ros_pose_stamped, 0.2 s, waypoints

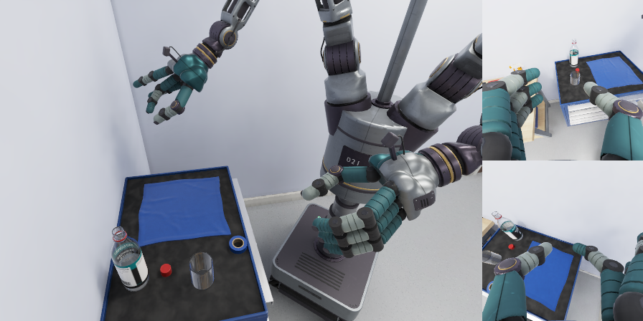R 653 -629 371, 70 -34 -63, -42 -91 2, 49, tips 0 -40 231, 37 164 207, 0 37 234, -37 164 207. L 769 11 369, 57 -68 -46, -80 -60 -10, 104, tips 0 67 232, 37 -65 235, 0 -65 235, -37 -65 235. Camera 1224 85 834, -67 -42 -61, -55 84 2
right_pose: {position: {x: 0.6526, y: -0.6287, z: 0.3711}, orientation: {x: 0.884, y: -0.189, z: 0.417, w: 0.101}}
right_gripper: {position: 0.0493}
right_thumb: {thumb_x: 0.0000, thumb_y: -0.0404, thumb_z: 0.2314}
right_index: {index_x: 0.0368, index_y: 0.1641, index_z: 0.2066}
right_middle: {middle_x: 0.0000, middle_y: 0.0371, middle_z: 0.2341}
right_ring: {ring_x: -0.0368, ring_y: 0.1641, ring_z: 0.2066}
left_pose: {position: {x: 0.7688, y: 0.0110, z: 0.3692}, orientation: {x: 0.751, y: -0.406, z: 0.484, w: 0.193}}
left_gripper: {position: 0.1038}
left_thumb: {thumb_x: 0.0000, thumb_y: 0.0673, thumb_z: 0.2320}
left_index: {index_x: 0.0368, index_y: -0.0648, index_z: 0.2347}
left_middle: {middle_x: 0.0000, middle_y: -0.0648, middle_z: 0.2347}
left_ring: {ring_x: -0.0368, ring_y: -0.0648, ring_z: 0.2347}

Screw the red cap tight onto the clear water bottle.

right_pose: {position: {x: 0.6565, y: -0.6260, z: 0.3687}, orientation: {x: 0.884, y: -0.192, z: 0.413, w: 0.102}}
right_gripper: {position: 0.0496}
right_thumb: {thumb_x: 0.0000, thumb_y: -0.0404, thumb_z: 0.2316}
right_index: {index_x: 0.0369, index_y: 0.1644, index_z: 0.2071}
right_middle: {middle_x: 0.0000, middle_y: 0.0376, middle_z: 0.2342}
right_ring: {ring_x: -0.0369, ring_y: 0.1644, ring_z: 0.2071}
left_pose: {position: {x: 0.7725, y: 0.0104, z: 0.3674}, orientation: {x: 0.750, y: -0.411, z: 0.483, w: 0.189}}
left_gripper: {position: 0.1049}
left_thumb: {thumb_x: 0.0000, thumb_y: 0.0682, thumb_z: 0.2319}
left_index: {index_x: 0.0369, index_y: -0.0655, index_z: 0.2347}
left_middle: {middle_x: 0.0000, middle_y: -0.0655, middle_z: 0.2347}
left_ring: {ring_x: -0.0369, ring_y: -0.0655, ring_z: 0.2347}
